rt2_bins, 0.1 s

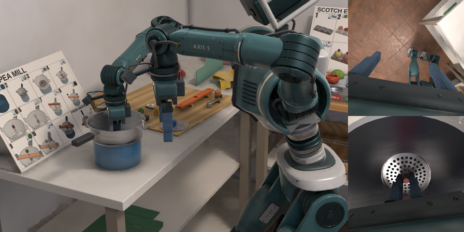R 506 -101 932, 0 0 -100, 9 -100 0, 15. L 382 303 1136, 0 0 -100, 0 -100 0, 110. Base. Camera 469 1555 1658, -8 -93 -37, -100 9 -3

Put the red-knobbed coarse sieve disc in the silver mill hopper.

0 129 128 128 128 128 128 185 128 128 128 128 128 128 0 128 128 128
